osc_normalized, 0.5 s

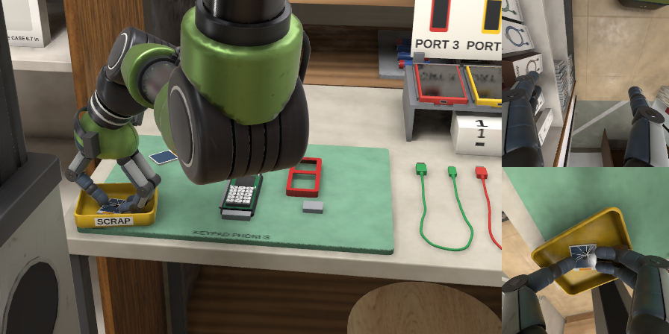R 424 64 14, 0 -3 -100, -14 -99 3, 24, tips 0 -21 129, 12 21 131, -12 21 131. L 442 594 84, 0 0 -100, -100 0 0, 126, tips 0 75 145, 12 -74 147, -12 -74 147. Camera -428 -323 570, 86 19 -47, 21 -98 -1

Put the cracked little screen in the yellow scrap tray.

[0.000, 0.000, 0.000, 0.000, 0.000, 0.000, 0.51, 0.000, -0.068, 0.023, 0.000, 0.061, 0.014, 0.000, 0.060, 0.014, 0.000, 0.000, 0.000, 0.000, 0.000, 0.000, -1.00, 0.000, 0.000, 0.000, 0.000, 0.000, 0.000, 0.000, 0.000, 0.000]
